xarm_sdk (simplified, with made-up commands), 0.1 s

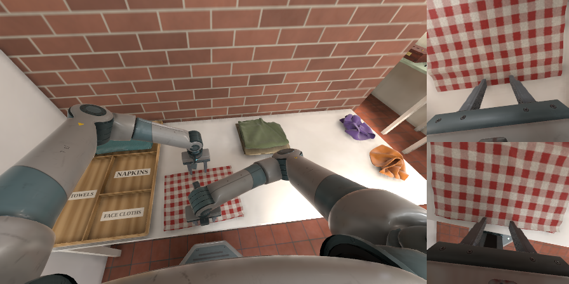R 297 10 822, 0 0 -100, 7 -100 0, 66. L 548 27 820, 0 0 -100, -6 100 0, 66. Base. Head -7 51. Camera 132 -9 1576, 63 -7 -78, -11 -99 0
right.set_servo_cartesian([297.1, 10.2, 822.2, -179.9, 0.2, 3.8])
right.set_gripper_position(438)
left.set_servo_cartesian([548.1, 27.0, 820.2, 180.0, 0.0, -176.3])
left.set_gripper_position(440)
base.move(0.0, 0.0, 0.0)
head.move(-6.5, 50.6)

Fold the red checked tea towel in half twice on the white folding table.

right.set_servo_cartesian([296.0, 9.5, 812.5, -179.9, 0.2, 3.9])
left.set_servo_cartesian([548.1, 27.1, 810.2, 180.0, 0.0, -176.3])
left.set_gripper_position(444)
